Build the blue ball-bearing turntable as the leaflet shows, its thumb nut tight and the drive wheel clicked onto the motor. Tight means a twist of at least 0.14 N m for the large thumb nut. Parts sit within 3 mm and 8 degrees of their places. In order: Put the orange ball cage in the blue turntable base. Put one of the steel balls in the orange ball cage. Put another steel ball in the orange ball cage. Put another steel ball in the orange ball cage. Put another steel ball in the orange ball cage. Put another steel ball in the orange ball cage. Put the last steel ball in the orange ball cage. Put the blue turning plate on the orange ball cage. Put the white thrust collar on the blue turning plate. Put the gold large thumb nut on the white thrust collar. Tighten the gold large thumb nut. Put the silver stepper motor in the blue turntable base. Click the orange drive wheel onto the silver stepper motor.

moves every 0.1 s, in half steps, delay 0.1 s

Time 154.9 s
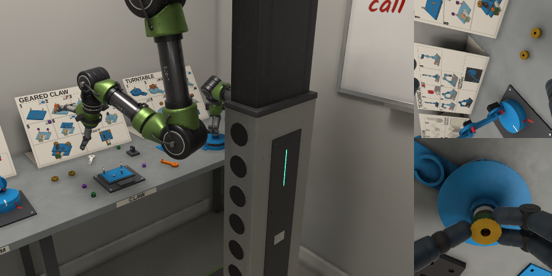C524 R506661631500600500472500404019t500482629i512517630m488519630e559604550 L380620545433556548545583467126t500575645i512426647m488426647e479603481

R502502499500546500500
R502502499500544500500
R502500499500540500500t500505498i500495497m500494498
R502500499499534498500
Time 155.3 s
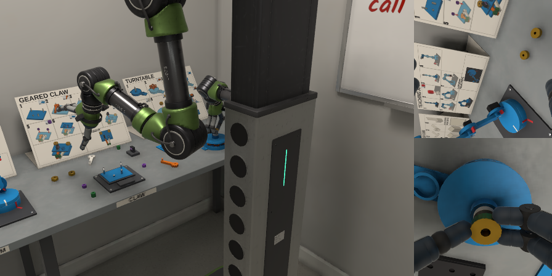C524 R506661631499600500447500415019t500482628i512517630m488519630e556604553 L380620545433556548545583467126t500575645i512426647m488426647e479603481

R502500499499524498500
hold
hold
hold
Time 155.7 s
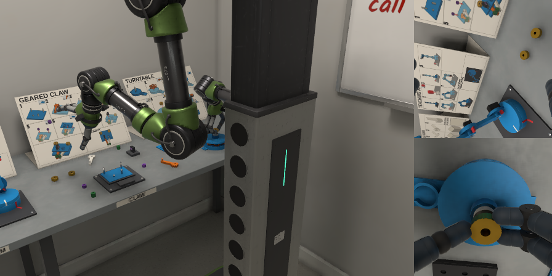C524 R506661631500600501436500423019t500482629i512517629m488519630e555605555 L380620545433556548545583467126t500575645i512426647m488426647e479603481

hold
Rt500506497i500497499
hold
hold
Ri500497499m500495498
Rt500505498
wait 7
Rt500502499i500498500m500497499
Rt500501500i500499500m500499500
Rt500498500i500501500m500501500
Rt500497500i500503500m500503500
R502500499t500496500i500504500m500504500
Rm500503500
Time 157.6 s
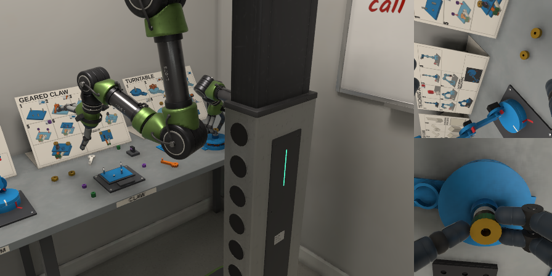C524 R506662631500600500436500423024t500479629i512520630m488521630e554605555 L380620545433556548545583467126t500575645i512426647m488426647e479603481

hold
Rt500499500
Rt500499500i500501500
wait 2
R501498497500486500500
R499498498500462500500
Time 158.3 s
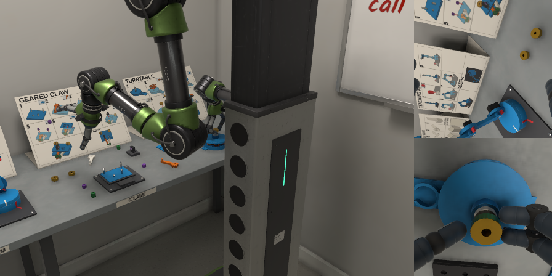C524 R506662631500600500437500423030t500476629i512523630m488523631e554605555 L380620545433556548545583467126t500575645i512426647m488426647e479603481

R501498497500438500500
R501500497500426500500
R502500499500422500500
R502500499501420502500
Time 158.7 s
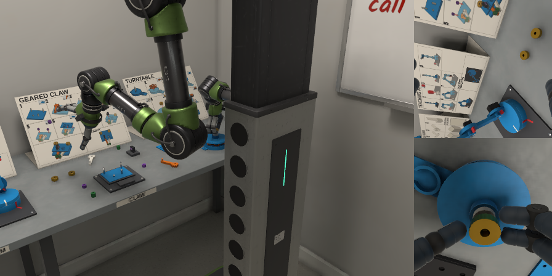C524 R506662631501600500466500406030t500476629i512523630m488523631e557604552 L380620545433556548545583467126t500575645i512426647m488426647e479603481

R502498499503434501500
R502498499503460501500
hold
hold
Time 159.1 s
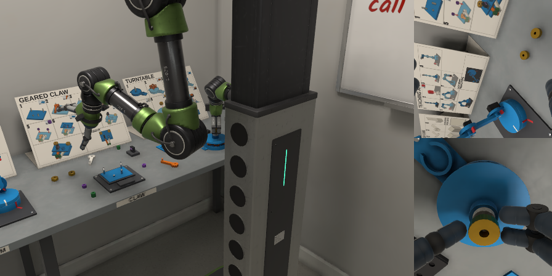C524 R506661631501600500500500400030t500476629i512523630m488523631e560603547 L380620545433556548545583467126t500575645i512426647m488426647e479603481

hold
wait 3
Rt500504500i500496500m500495500
hold
Rt500504500i500496500m500495500
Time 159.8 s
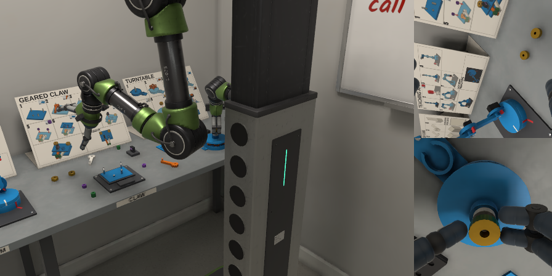C524 R506661631500600500501500400026t500478629i512521630m488521631e561603547 L380620545433556548545583467126t500575645i512426647m488426647e479603481

Rt500500501i500496500m500495500
Rt500499500i500496501m500500499
Ri500496501m500501500
Ri500495501
Rt500501500i500500499m500499500
Rt500503499i500499499m500497499
Rt500504498i500499498
Ri500498499
Rm500497499
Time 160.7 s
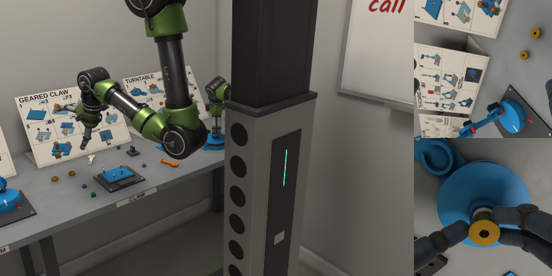C524 R506662631500600500501500400020t500480629i512516630m488519631e561603547 L380620545433556548545583467126t500575645i512426647m488426647e479603481

Rt500503499
Ri500497499
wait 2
R501498497500506500500
R501498497500518500500
R501498497500530500500
R500498500500538500500
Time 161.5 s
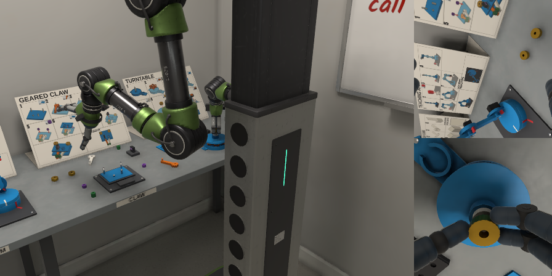C524 R506662631500600500495500400020t500480629i512515630m488519631e561603547 L380620545433556548545583467126t500575645i512426647m488426647e479603481

R500498500500540500500
R500498500500540500500
R500498500500540500500t500504498m500496498
R500498500500540500500t500505498i500497498
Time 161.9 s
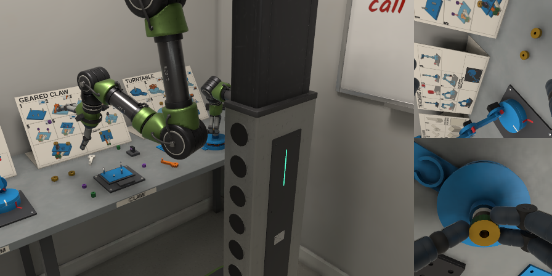C524 R506662631500600500472500404020t500480629i512515630m488519631e559604549 L380620545433556548545583467126t500575645i512426647m488426647e479603481

R502498499500540500500m500495498
R499498498500540500500
R500498500500540500500
R500498500500540500500
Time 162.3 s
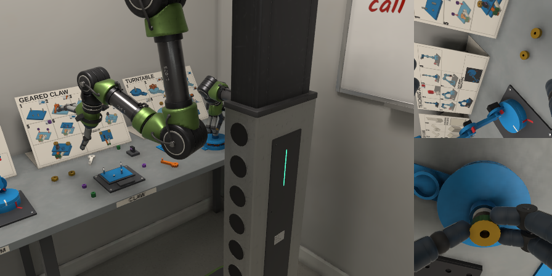C524 R506662631500600500451500413019t500481629i512515630m488519631e557604552 L380620545433556548545583467126t500575645i512426647m488426647e479603481

R502498499500540500500
R501498497500540500500
R500498500500538500500
R500498500500538500500
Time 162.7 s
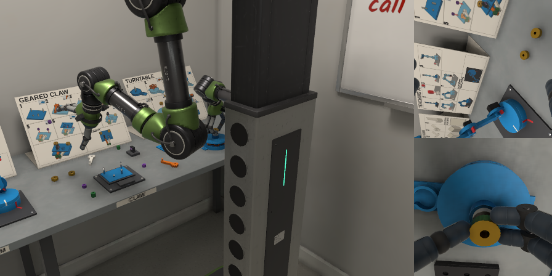C524 R506662631500600501432500427019t500481629i512515630m488519631e555605555 L380620545433556548545583467126t500575645i512426647m488426647e479603481

R501498497499540498500t500504498i500497499
R501498497500540500500
R501498497500534500500t500505498
Rt500503498i500498499m500496498
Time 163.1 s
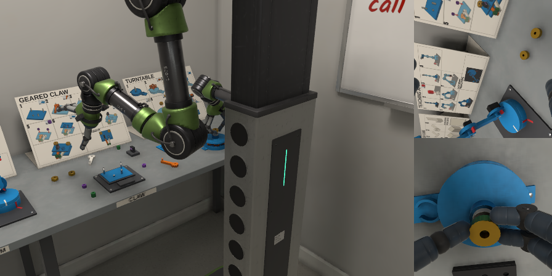C524 R506662630500600501417500444019t500481629i512515630m488519631e552605558 L380620545433556548545583467126t500575645i512426647m488426647e479603481

hold
R502498499
Rt500503499
hold
Rt500502499m500497499
Rt500501500i500499500m500499500
Rt500499500i500501500m500501500
Rt500498500i500502500m500502500
Rt500497500i500504500m500503500
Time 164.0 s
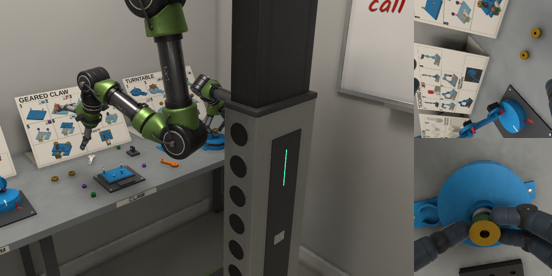C524 R506661630500600501414500449021t500480629i512515631m488520631e551605559 L380620545433556548545583467126t500575645i512426647m488426647e479603481

Rt500497500m500503500
R501500497t500499500
Rt500499500i500504500m500501500
Ri500504500
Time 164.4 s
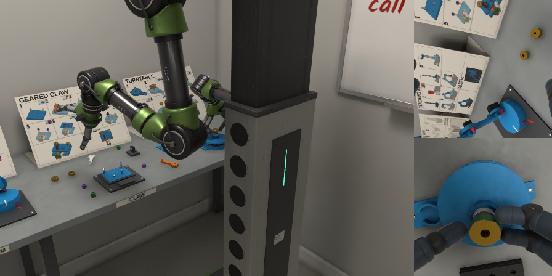C524 R506662630500600501414500449027t500477629i512519631m488523631e551605559 L380620545433556548545583467126t500575645i512426647m488426647e479603481

hold
hold
hold
R500500500500486500500
R500498500500462500500
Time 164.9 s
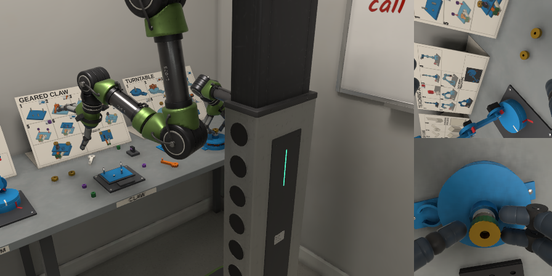C524 R506662630500600501414500449030t500476629i512523631m488523631e551605559 L380620545433556548545583467126t500575645i512426647m488426647e479603481

R500498500500438500500
R500498500500426500500
R497498499500422500500
R499500498503420501500
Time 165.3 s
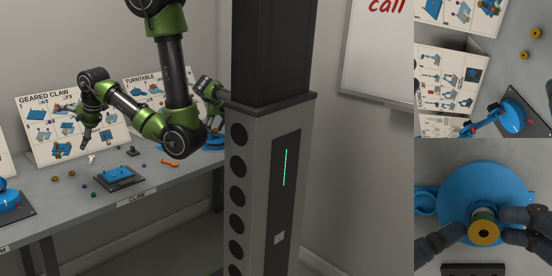C524 R506662631500600500432500427030t500476629i512523631m488523631e554605556 L380620545433556548545583467126t500575645i512426647m488426647e479603481

R499500498503420501500
R502500499503420501500
R500498500500422500500
R502498499500436500500
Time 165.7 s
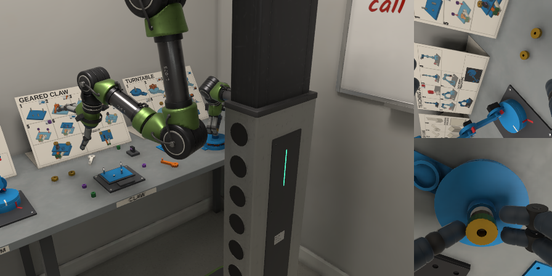C524 R505662631500600500472500404030t500476629i512523631m488523631e559604550 L380620545433556548545583467126t500575645i512426647m488426647e479603481

R500498500503460501500
hold
hold
hold
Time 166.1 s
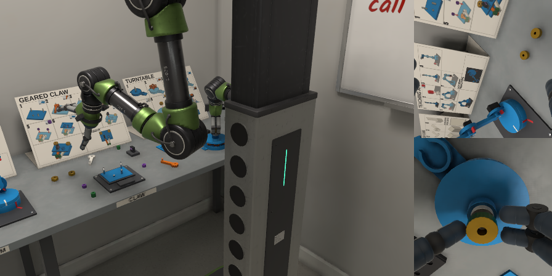C524 R505662631500600500500500400030t500476629i512523631m488523631e561603547 L380620545433556548545583467126t500575645i512426647m488426647e479603481

hold
R502498499
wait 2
Rt500505500i500495499m500494499
hold
Rt500499500i500495500
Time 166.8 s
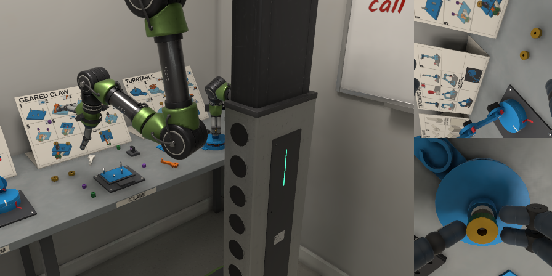C524 R505662631500600501501501400028t500477629i512522631m488522631e561603546 L380620545433556548545583467126t500575645i512426647m488426647e479603481

Rt500498500i500495500m500495500
Ri500495500m500495500
Ri500498500m500501500
Rt500503499m500500499
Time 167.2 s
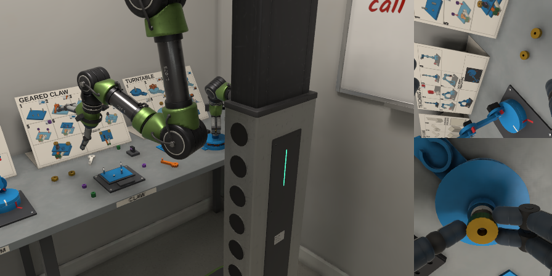C524 R505662631500600501501501400023t500477630i512516631m488516631e561603546 L380620545433556548545583467126t500575645i512426647m488426647e479603481

Rt500505498i500499499m500498499
hold
Rt500503499m500498500
Rt500503499i500498499m500498499
Rt500504499
Rt500504498m500497499
Ri500497499
Rt500504498
hold
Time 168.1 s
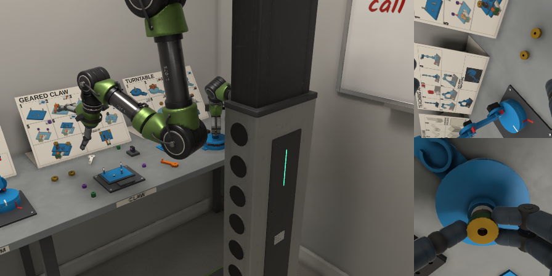C524 R505662631500600501501501400021t500479629i512516630m488516630e561603546 L380620545433556548545583467126t500575645i512426647m488426647e479603481

hold
R501500497500514500500t500505498
R501500497498538501500
R501500497498562501500
R501498497500574500500m500497499
R500498500500578500500
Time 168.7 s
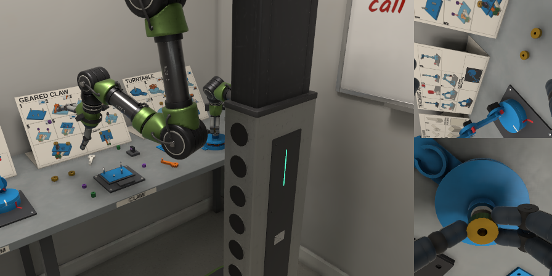C524 R505662631499600500484500401020t500479629i512516630m488516630e560604548 L380620545433556548545583467126t500575645i512426647m488426647e479603481

R500498500500580500500i500497499
R500498500500580500500t500504499i500498499
R501498497499580498500i500497499
R500500500499580498500t500505498
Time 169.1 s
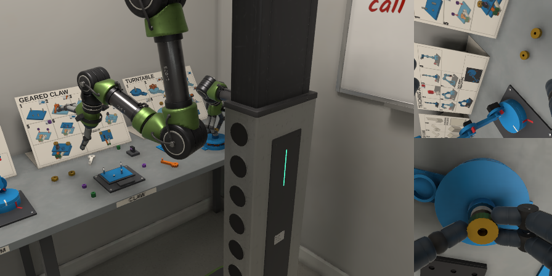C524 R505662631499600500442500419020t500479629i512516630m488516630e556605554 L380620545433556548545583467126t500575645i512426647m488426647e479603481

R500500500499566498500t500504498
Ri500498499
R502498499500516500500
R501498497500504500500i500497498
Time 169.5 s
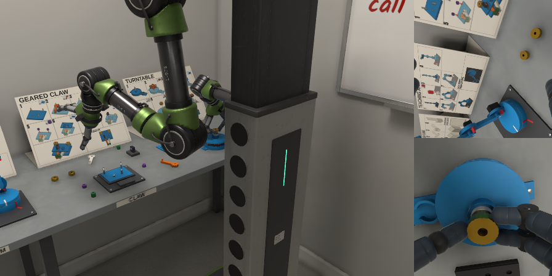C524 R505662631500600501416500446020t500479629i512516630m488516631e550605559 L380620545433556548545583467126t500575645i512426647m488426647e479603481

hold
Ri500498499
Rt500503499m500498499
Rt500501500i500499500m500499500
Rt500499500i500501500m500501500
Rt500498500i500502500m500502500
Rt500497500i500504500m500504500
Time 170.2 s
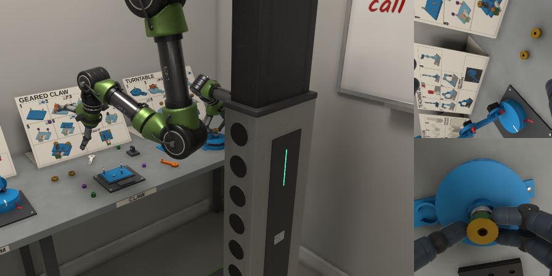C524 R505662631500600501414500449021t500478630i512516631m488517631e550605559 L380620545433556548545583467126t500575645i512426647m488426647e479603481

Rt500497500
Ri500503500m500503500
Rt500501500i500504500m500503500
Rt500501500i500503500
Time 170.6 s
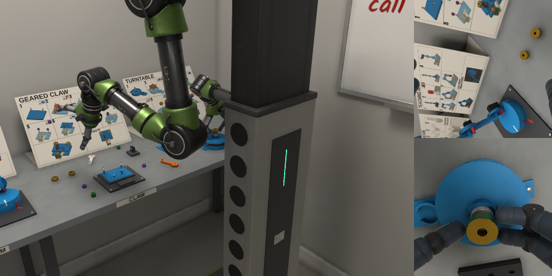C524 R505662631500600501414500449028t500475630i512520631m488521631e550605559 L380620545433556548545583467126t500575645i512426647m488426647e479603481

hold
hold
R502500499500486500500
R502500499500462500500
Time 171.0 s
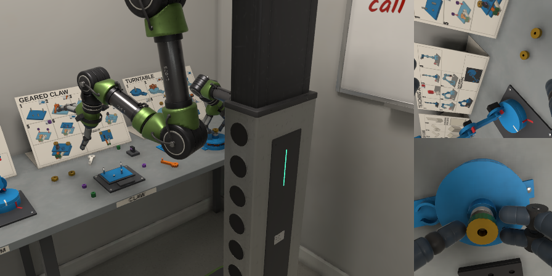C524 R505662631500600501414500449030t500476630i512523631m488523631e550605559 L380620545433556548545583467126t500575645i512426647m488426647e479603481

R502500499500438500500
R502498499500426500500
R502498499501422502500
R501498497503422501500
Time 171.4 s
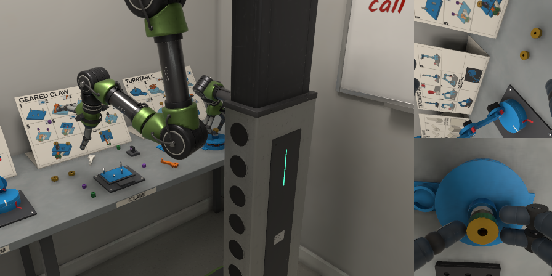C524 R505662631500600500436500423030t500476630i512523631m488523631e554605556 L380620545433556548545583467126t500575645i512426647m488426647e479603481

R501500497503420501500
R502500499502420499500
R502498499500422500500
R502498499501436502500
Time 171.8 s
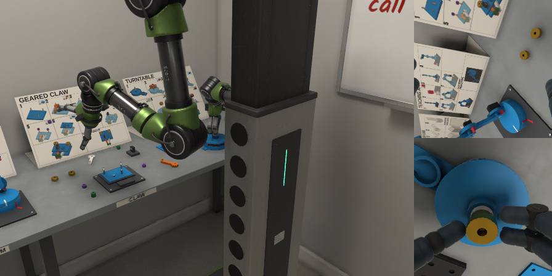C524 R505662631500600500478500402030t500476630i512523631m488523631e559604550 L380620545433556548545583467126t500575645i512426647m488426647e479603481

R502498499503460501500
hold
hold
hold
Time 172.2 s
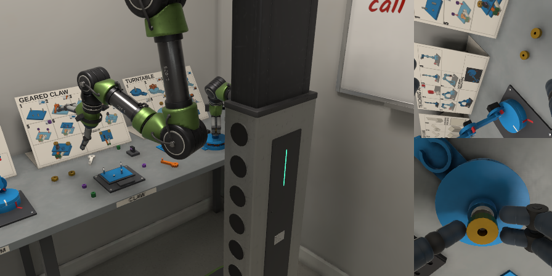C524 R505662631500600501501501400030t500476630i512523631m488523631e561603546 L380620545433556548545583467126t500575645i512426647m488426647e479603481

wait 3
Rt500505500i500495500m500495500
hold
Rt500505500i500495500m500495500
Rt500499500i500495500m500495500
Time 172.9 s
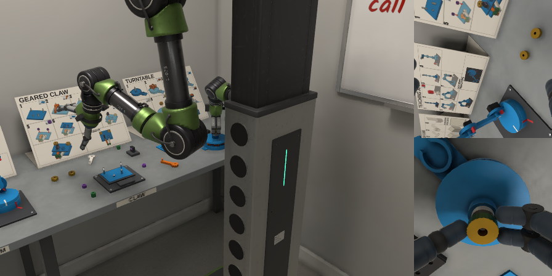C524 R505662631500600501501501400023t500479630i512519631m488519631e561603546 L380620545433556548545583467126t500575645i512426647m488426647e479603481

Ri500495500m500495500
Rt500502499i500499500m500499499
Rt500506498i500499499m500498499
Rt500508497i500498498m500497498
Ri500497498m500496498
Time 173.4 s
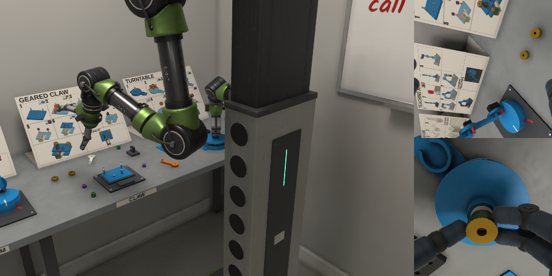C524 R505662631500600501501501400021t500478630i512517631m488517631e561603546 L380620545433556548545583467126t500575645i512426647m488426647e479603481

Rt500507497
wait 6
R502498499
hold
hold
R499498498500504500500
R501498497500526500500
R501498497498550501500
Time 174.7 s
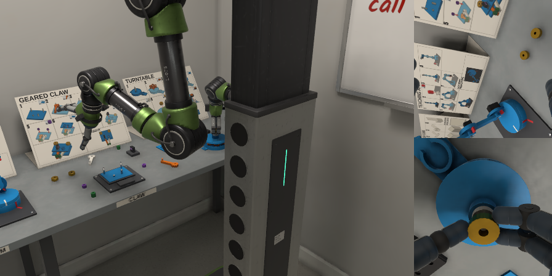C524 R505662631500600501500501400020t500480630i512517630m488517631e561603546 L380620545433556548545583467126t500575645i512426647m488426647e479603481

R501498497500570500500
R502498499500578500500
R502498499500580500500
R502498499500580500500
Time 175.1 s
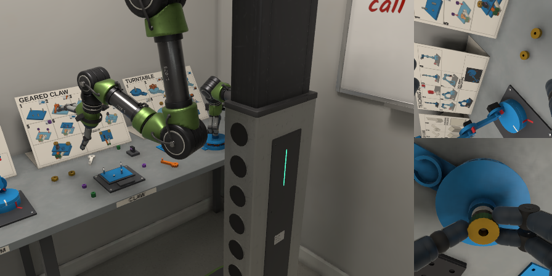C524 R505662631499600500467500406019t500480630i512517630m488517631e558604550 L380620545433556548545583467126t500575645i512426647m488426647e479603481

R502498499500578500500
R502498499500578500500
R501498497500574500500
R501498497499554498500
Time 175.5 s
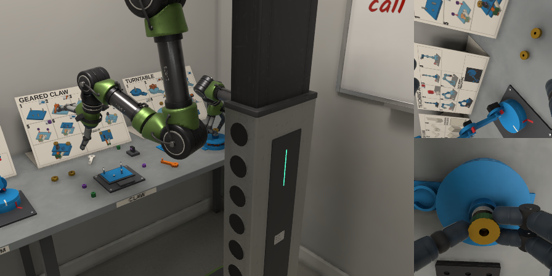C524 R505662631499600501428500430019t500481630i512517630m488517631e553605556 L380620545433556548545583467126t500575645i512426647m488426647e479603481

hold
hold
R502498499500502500500
hold
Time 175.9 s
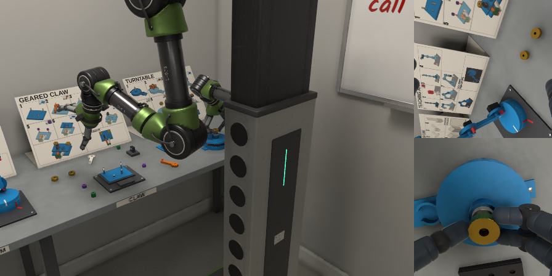C524 R506662631500600501414500449019t500481630i512517630m488517631e550605559 L380620545433556548545583467126t500575645i512426647m488426647e479603481

hold
Rt500503499i500498499m500498499
Rt500499500i500499500m500499500
Rt500498500i500501500m500501500
Rt500497500i500503500m500503500
Rt500496500i500504500m500504500
Ri500504500m500504500
Rt500499500m500503500
